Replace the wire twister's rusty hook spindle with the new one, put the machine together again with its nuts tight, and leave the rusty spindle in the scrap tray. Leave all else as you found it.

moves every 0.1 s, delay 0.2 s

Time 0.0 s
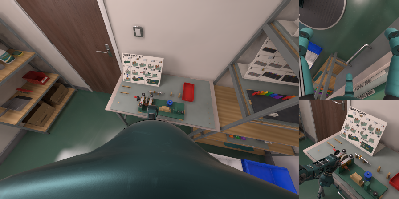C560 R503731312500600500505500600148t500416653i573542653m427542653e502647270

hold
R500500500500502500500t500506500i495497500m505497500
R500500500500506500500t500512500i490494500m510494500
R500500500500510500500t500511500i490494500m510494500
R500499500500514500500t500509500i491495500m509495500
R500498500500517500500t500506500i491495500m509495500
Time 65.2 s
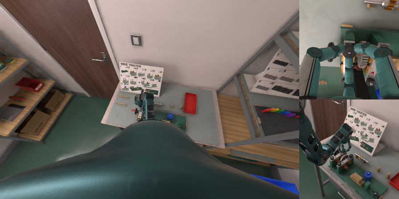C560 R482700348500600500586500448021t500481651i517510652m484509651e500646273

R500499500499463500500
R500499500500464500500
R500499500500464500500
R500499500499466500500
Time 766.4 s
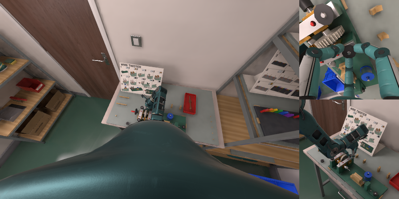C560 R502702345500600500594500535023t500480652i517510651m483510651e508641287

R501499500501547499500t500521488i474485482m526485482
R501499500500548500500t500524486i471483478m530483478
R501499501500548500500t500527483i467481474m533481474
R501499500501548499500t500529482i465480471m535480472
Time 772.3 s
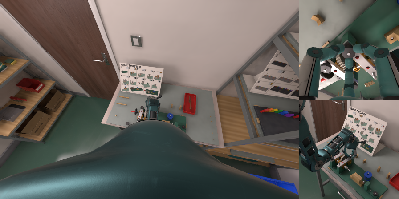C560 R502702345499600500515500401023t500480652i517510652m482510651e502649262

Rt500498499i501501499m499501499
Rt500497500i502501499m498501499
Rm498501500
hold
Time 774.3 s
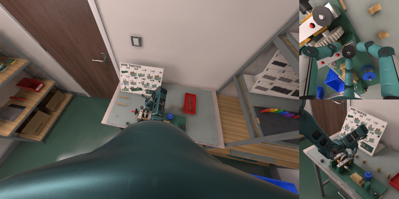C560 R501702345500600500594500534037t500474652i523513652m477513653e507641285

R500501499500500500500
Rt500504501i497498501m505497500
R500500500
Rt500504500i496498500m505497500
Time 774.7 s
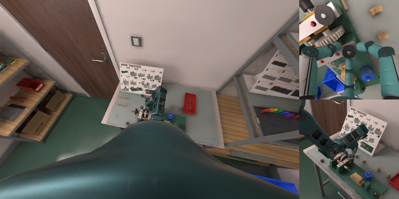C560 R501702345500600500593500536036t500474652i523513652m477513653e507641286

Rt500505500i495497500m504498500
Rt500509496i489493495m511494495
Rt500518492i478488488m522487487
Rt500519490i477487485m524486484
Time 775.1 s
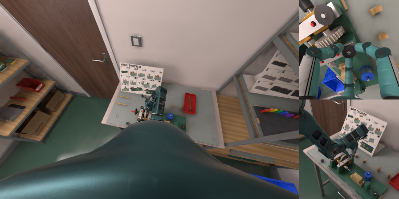C560 R501702345500600500593500536026t500479653i519511653m482511653e507641286

Rt500516492i480489488m521488487
R501499500500511500500t500514493i482490489m519489488
R501499500500530500500i482490490m519489489
R501499500500543500500
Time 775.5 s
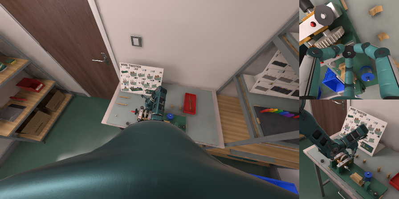C560 R501702345500600500594500535023t500481652i517510652m483510652e507641286

R500499500500547500500t500517492i480488488m522487487
R500499500501548500500t500519490i477487485m524486484
R500499500501548500500t500521489i474486483m527484482
R500500500501548500500
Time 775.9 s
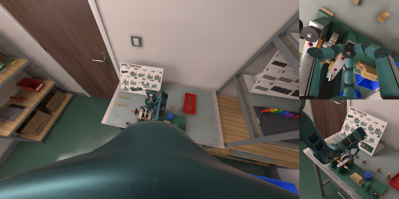C560 R502702345500600499596500473022t500481652i517510652m483510652e507645278

R500500500500548499500
R500499499500548499500t500520489
R500499499501548500500
R500499500501537500500
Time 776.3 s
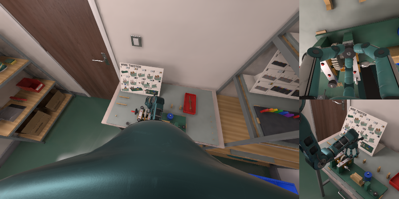C560 R502702345500600499555499416022t500481652i517510651m483510652e504648267

R500499500501518500500
hold
Ri474486483m528484481
hold
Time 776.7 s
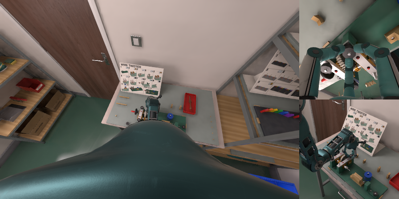C560 R502702345499600500515500401022t500481651i517510651m483510652e502649262

Rt500510495i486492493m515491492
Rt500499500i499500500m501500500
Ri501500500m499500500
Rt500499500i501501500m499501500
Rt500499499i501501499m499501499
Rt500498499i502501499m499501499
Rt500495501i504502500m496502500
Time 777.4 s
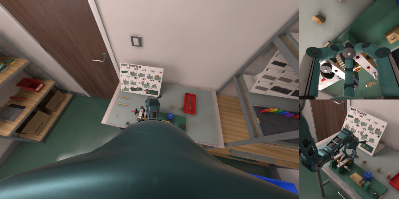C560 R502702345500600500515501401027t500479652i519511652m480511653e502649262

hold
hold
Rt500498500
R500500500499490500500
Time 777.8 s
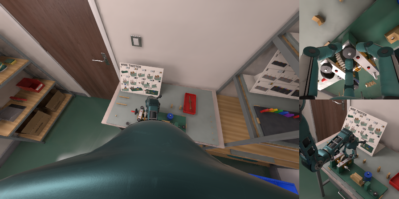C560 R502702345500600501515501401035t500475652i522513652m477513652e502649262

R500500500499472500500
R500500500500459500500
R500500500501455500500
R500500500500454500500
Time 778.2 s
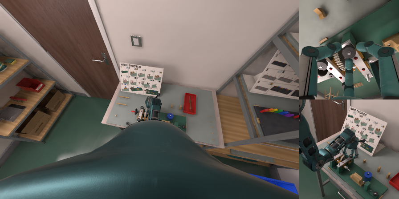C560 R502702345500600499541500409037t500473652i523513652m477513652e503648263

R501500501500454500500
R501500501500455500500
R500499501500455500500
R500499501499455500500
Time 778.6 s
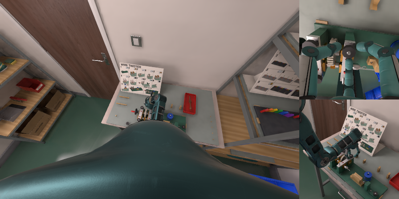C560 R502702345500600500589500455037t500473652i523513652m477513652e505647271

R500500501499455500500
R500500500499462500500
R500500500500476501500
R500500500500488500500
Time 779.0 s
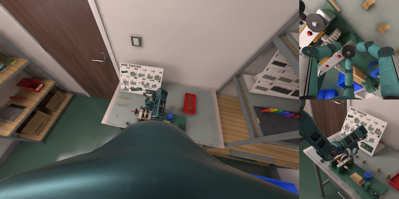C560 R501702345500600500598500520037t500473652i523513652m477513652e507643282

hold
R500500500
hold
Rt500504500i497498500m504498500
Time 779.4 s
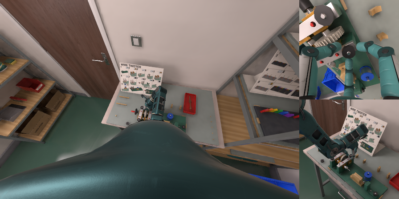C560 R501702345500600500593500536037t500473652i523513652m477513652e507641286

hold
Rt500504500i496498500m504497500
Rt500504500i496498500m504497500
Rt500502500
Rt500506498i493496497m508495496
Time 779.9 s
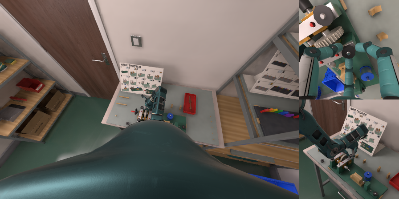C560 R501702345500600500593500536030t500477652i520512652m480512653e507641286

Rt500517491i480488487m522487486
Rt500527484i469482477m533481475
R500500500500509500500t500522488i475486483m527484481
R501499500500525500500t500522488i474485482m528484480
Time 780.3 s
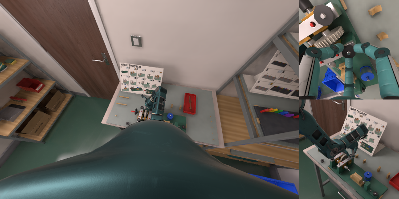C560 R501702345500600500593500536024t500479652i516510651m482510652e507641286

R501499500500537500500t500523487i474485481m530483479
R501499500500541500500t500525486i471483479m532482476
R501499500501542500500t500528483i468482475m535480472
R500499500501542500500t500531480i465480470m538478467
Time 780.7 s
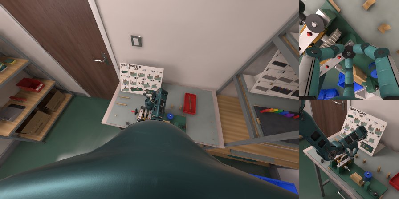C560 R502702345501600500600500505022t500480651i516509650m483510651e507643281

R500499499501541500500t500532479i464479468m540477464
R500499499501541500500
R500499499501541500500
R499499499501541500500
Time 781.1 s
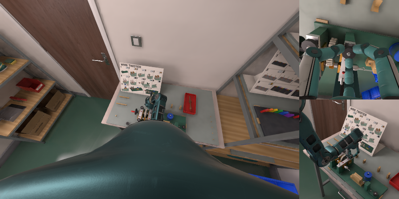C560 R502702345500600499584500446021t500481651i515509650m483510651e505647271

R499498500501532500500
R499498500501516500500
hold
Rt500529482i466481472m538478467
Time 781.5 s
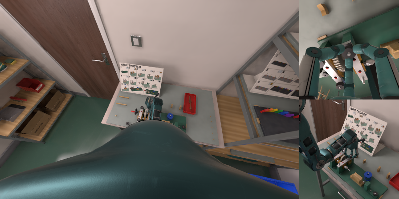C560 R502702345500600500542500409021t500481650i515509650m483510651e503648264

Rt500530481i465481471m539477466
Rt500516492i480489488m522487486
Rt500501500i499500500m501500500
R499499500500500500500t500499500i501500500m499500500
Rt500499500i501500500m499500500
Rt500499499i500500499m499500499
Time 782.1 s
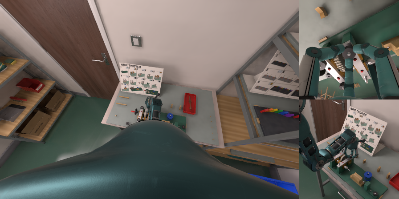C560 R502702345500600500539500408023t500480651i516509651m482511652e502648263

Rt500498499i501500499m499501499
Rt500497499i502501499m497502499
Rt500498500m498501500
hold
Rt500499501i502501501m498501501
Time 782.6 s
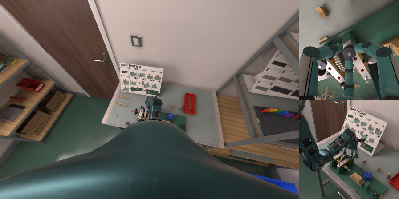C560 R502702345500600500539500408029t500477650i519511651m479512651e503648263

Rt500498501i503502501
Rt500497502i504502502m498501501
R500498500t500497501
R500494499
R500493499
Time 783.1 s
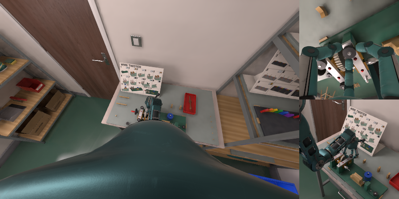C560 R502702345500600500539500408036t500474652i522513651m477513652e503648263

hold
hold
hold
hold
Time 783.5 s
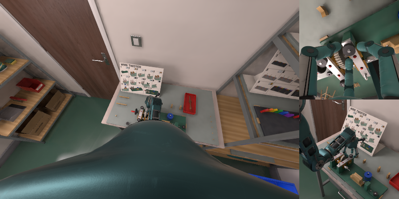C560 R502700345500600500539500408038t500472652i524514652m476514652e503648263

hold
R500500501
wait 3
R499497499500497500500
R497493498500493500500
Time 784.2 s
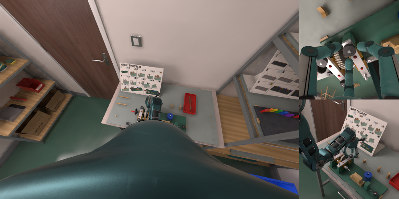C560 R502700345500600500539500408038t500472652i524514652m476514652e503648263

R494491497500489500500
R491491496500487500500
R487495494500485500500
R483499492500483500500
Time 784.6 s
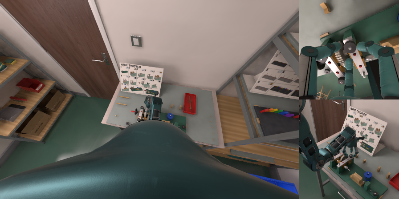C560 R500698345500600500547500412038t500472652i524514652m476514652e503648264

R479500490500483500500
R476500488499483500500
R473500487499482500500
R472500487500482500500
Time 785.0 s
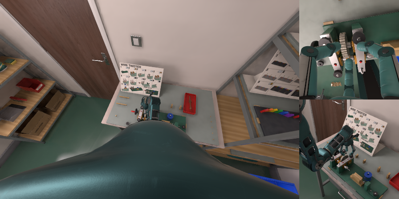C560 R493696341500600501567500426039t500472652i524514652m476514652e502649262

R472501486500483501500
R471501486500483501500
R471501486500483501500
R472502487499483500500
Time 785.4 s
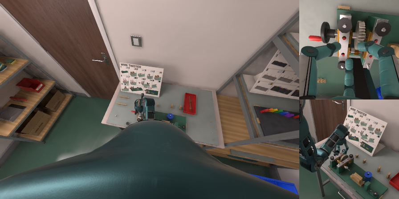C560 R481696335501600500584500446039t500472652i524514652m476514652e501649260

R472506487499483500500
R471509487500483501500
R471512486500483501500
R471516485500482500500
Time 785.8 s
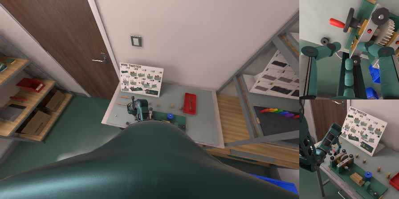C560 R469698329501600500595499470039t500472652i524514652m476514652e499649260

R472520485500482500500
R474524487500484501500
R479528491500487501500
R485529494500490501500
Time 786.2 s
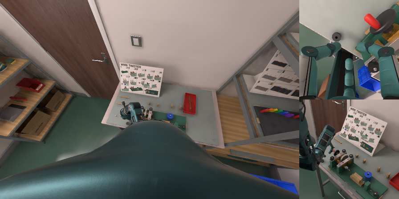C560 R457705322501600500600499496039t500472652i524514652m476514652e498649260

R491526496499493501500
R496519498500496501500
R499510499
hold
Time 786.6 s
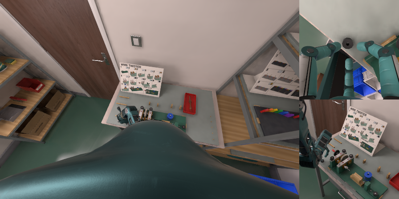C560 R450717319500600500599500512039t500472652i524514652m476514652e495648262

R500501499
hold
R500501500
R500505500
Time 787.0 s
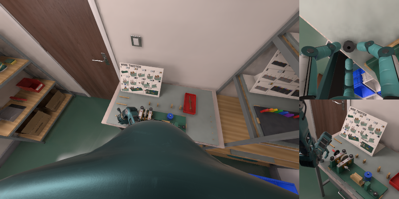C560 R449719319500600500599500513039t500472652i524514652m476514652e495648263

R500509500
R500511500
R500510499
R500508500
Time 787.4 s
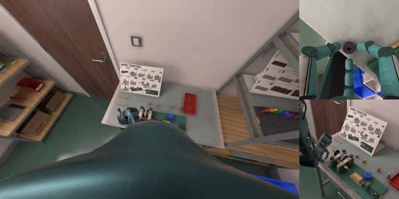C560 R449722319500600500599500513039t500472652i524514652m476514652e495648263

R500505500
hold
hold
Rt500502500i498499500m502499500
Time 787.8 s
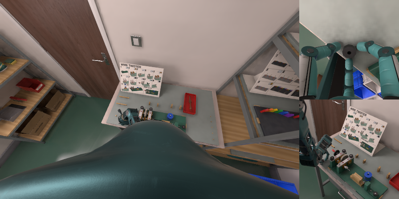C560 R449725318500600500599500513039t500472652i524514652m476514652e495648264

Rt500504500i496498500m504498500
Rt500504500
Rt500504500i496498500m504497500
Rt500504500i496498500m504497500
Rt500504500i496498500m504498500
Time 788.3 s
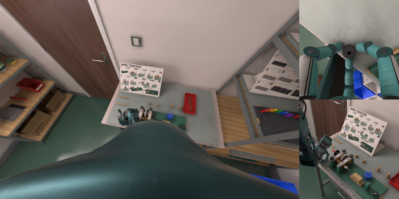C560 R449725318500600500599500513032t500475652i521512652m479512652e495648264

Rt500506498i492495496m508495496
Rt500519490i475486484m524486484
Rt500529482i464479471m535480471
Rt500527484i466481474m532481475
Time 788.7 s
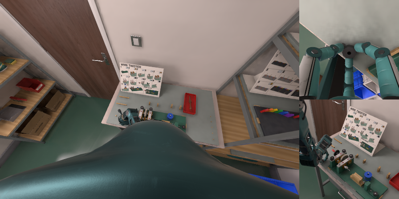C560 R449725318500600500599500513025t500479653i518511653m482510653e495648264

Rt500526484i465480472
Rt500528483i463478469m534481473
Rt500529482i462478468m535480472
R500499500t500529481i461477466m536480470
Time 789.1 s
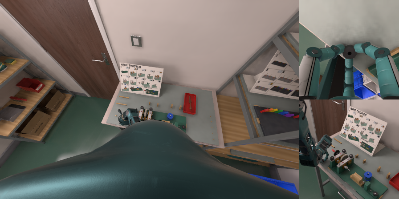C560 R449725318500600500599500513021t500481651i517510652m485509650e495648264

R500492501m535480471
R500484500
R501477499i461477465m536480470
R501472499t500530481i460477464m536480469
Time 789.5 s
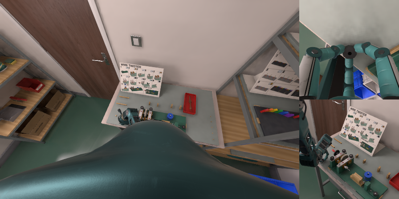C560 R449723319500600500599500513021t500481650i518510652m485509650e495648264

R504467499
R507464499499501499500
R513464499
R518467499500501500500
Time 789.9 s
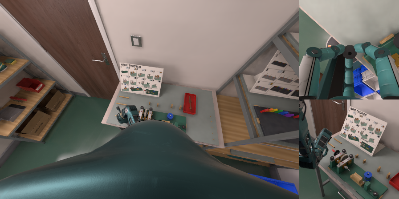C560 R450710318500600501599500513021t500482650i518510652m485509650e496649261

R525473498500501500500
R530478498499502500500m536480470
R534485498
R536491498500502499500m536480470
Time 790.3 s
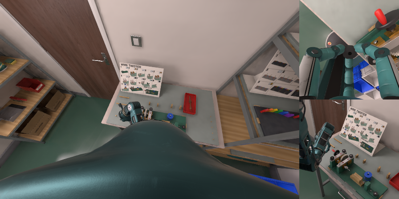C560 R459696318499600500599500511021t500482650i518510652m485509650e498649258

R537496497m536481470
R537500497500501499500m536481470
R537502498499502499500m536481470
R538503499m536481470
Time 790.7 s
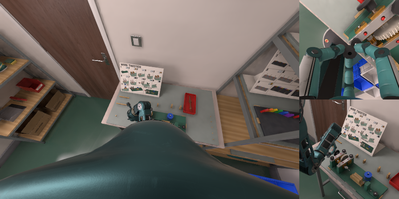C560 R475693317499600500600500509021t500482650i518510652m485509650e501649254

R535504499500501499500i460477463m536481470
R531505500m536481470
R523507499m536481470
R516507499500499500500m537481470
